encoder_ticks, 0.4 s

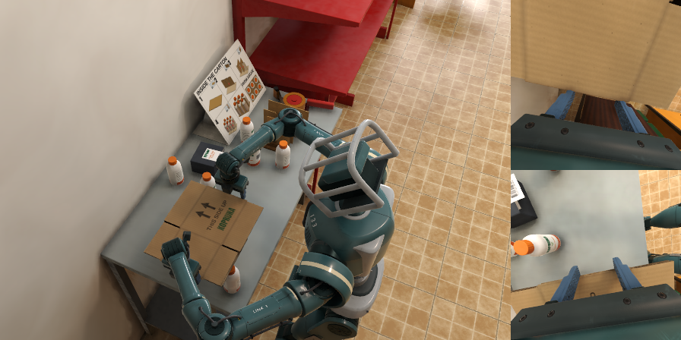R joints 89 24 -86 95 -94 102 -17, 457 -94 1057, 0 -15 -99, -100 4 0, 61. L joints 104 54 -110 100 -78 77 -50, 470 258 1037, 0 -11 -99, -100 4 0, 71. Torso joints 472. Base. Camera -16 791 2432, 25 -58 -78, -92 -39 -1
3058,2324,1074,3130,984,3213,1850,61,3235,2665,801,3183,1157,2923,1484,71,472,0,0,2048

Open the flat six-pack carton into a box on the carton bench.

3057,2320,1078,3133,986,3203,1851,61,3234,2662,806,3186,1165,2914,1490,71,472,-13,-6,2048
